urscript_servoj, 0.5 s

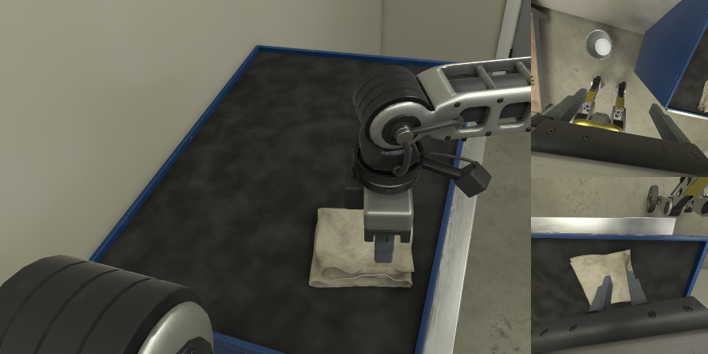R joints 50 95 -44 121 -88 95 14, 317 -418 61, 2 -7 -100, -24 97 -8, 26. L joints 116 6 -83 92 -64 98 -91, 338 -49 200, 0 0 -100, 0 -100 0, 110. Torso joints 433. Camera 240 2 557, 35 -66 -66, -92 -37 -12
servoj([0.8797, 1.6557, -0.7616, 2.1181, -1.5366, 1.6600, 0.2405]) # right
rq_move(194) # right
servoj([2.0232, 0.1103, -1.4508, 1.6091, -1.1104, 1.7088, -1.5808]) # left
rq_move(0) # left
set_torso([0.433])

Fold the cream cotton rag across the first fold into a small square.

servoj([0.8819, 1.7122, -0.7775, 2.0871, -1.4384, 1.6177, 0.1720]) # right
